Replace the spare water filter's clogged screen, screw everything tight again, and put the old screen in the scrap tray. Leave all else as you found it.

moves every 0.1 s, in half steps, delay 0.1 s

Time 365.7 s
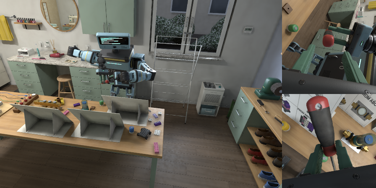C531 R418689619509585449427470438026e342629667 L440672602434548558488417554056e534664621

B482539500
B483538500
B483537500
B484536500
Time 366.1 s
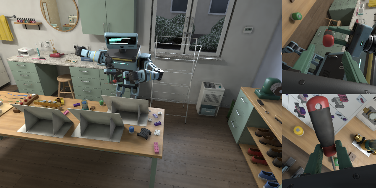C531 R434689622508585449427470438026e355629670 L456672605434548558488417554056e547664624

B484535499
B485533499
B486531500
B488528500
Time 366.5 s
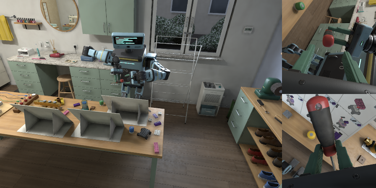C531 R452689626508585449427470438026e375629674 L474672608434548558488417554056e567664627

B489525500
B490521500
B492518500
B493515500
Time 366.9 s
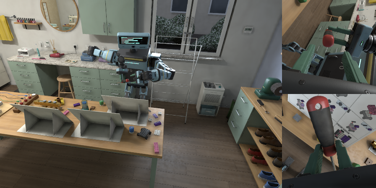C531 R462689627508586449427470438026e383629675 L484672610434548558488417554056e575664629

B495511500
B497507500
hold
hold
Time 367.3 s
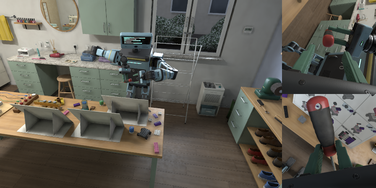C531 R468689629508585449427470438026e389629676 L489672611434548558488417554056e581664630

B500502500
B500504500
B500506500
B500508500
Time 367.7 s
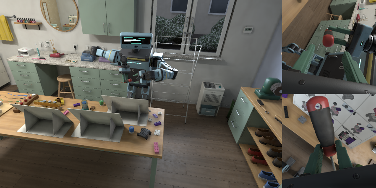C531 R468689628509585449427470438026e390629676 L490672611434548558488417554056e582664629

B500509500
B500511500
B500512500
B500514500
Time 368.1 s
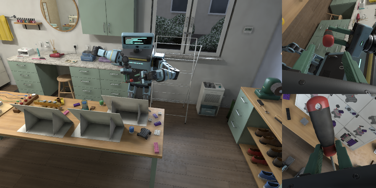C531 R472689627509585449427470438026e395629675 L494672609434548558488417554056e586664628

B500516500
B500517500
B500519500
B500520500
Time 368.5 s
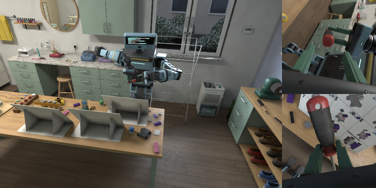C531 R478689626509585449427470438026e400629673 L500672608434548558488417554056e591664627

B500522500
B500523500
B500525500
B500526500
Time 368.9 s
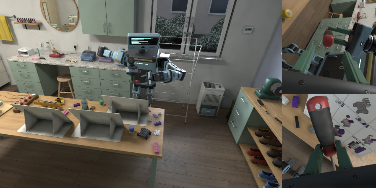C531 R488689623509585449427470438026e411629671 L510672605434548558488417554056e603664624

B500528500
B500529500
B500529499
B500531499
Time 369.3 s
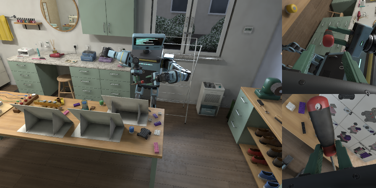C531 R500689620508585449427470438026e423629668 L522672603434548558488417554056e615664621

B500532500
B500533500
B500534500
B501536500
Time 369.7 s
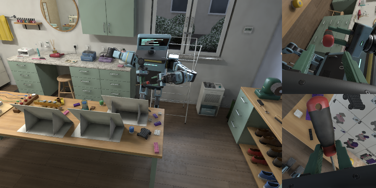C531 R512689618508585449427470438026e433629665 L533672600434548558488417554056e625664618

B501537500
B500537500
B500537500
B500538500
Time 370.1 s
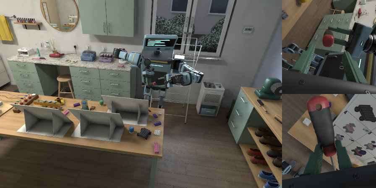C531 R529689613508586449427470438026e453629660 L551673595434548558488417554056e644664613

B500539500
B500540500
B500540500
B500541500
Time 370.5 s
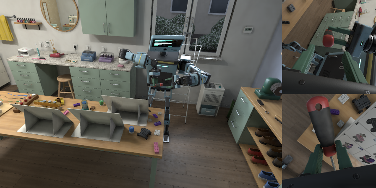C531 R545689609508585449427470439026e469629656 L567672591434548558488417554056e660664609

B500541500
B500541499
B500541499
B500542500
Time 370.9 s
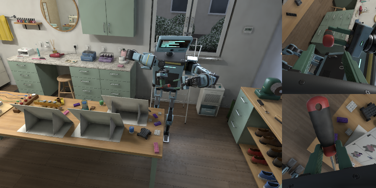C531 R562689605508585449427470439026e486629652 L584672587434548558488417554056e678664605

B500542500
B501541500
B501541500
B500541500
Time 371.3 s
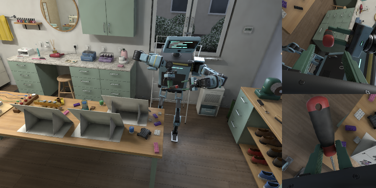C531 R577689601508585449427470439026e499629649 L599672583434548558488417554056e691664602

B500541500
B500541500
B500541500
B500540500
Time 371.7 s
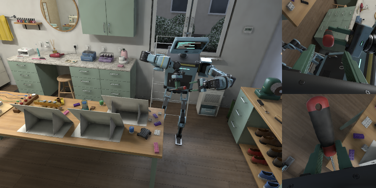C531 R597689596508585449427470439026e521629643 L618672578434548558488417554056e712664596

B500539500
B500539500
B500539499
B500537499
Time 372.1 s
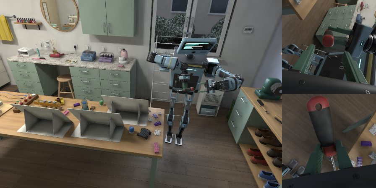C531 R613689592508585449427470439026e537629639 L635672574434548558488417554056e728664592

B500537500
B500536500
B500536500
B501534500
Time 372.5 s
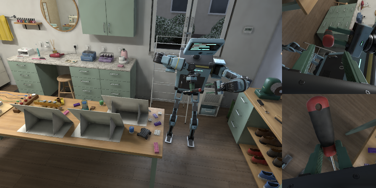C531 R626689589508585449427470439026e548629637 L648672571434548558488417554056e740664589

B501533500
B500532500
B500531500
B500530500
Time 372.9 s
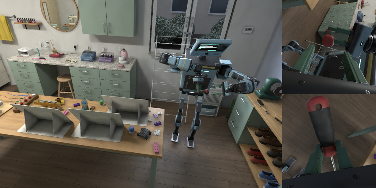C531 R640689585508586449427470439026e562629633 L662672567434548559488417554056e754664585

B500529500
B500527500
B500526500
B500525500
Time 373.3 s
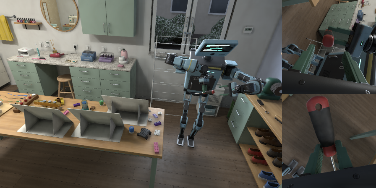C531 R653689582508586449427470439026e574629630 L674672564434548559488417554056e766664582

B500524500
B500522500
B500520500
B500518500
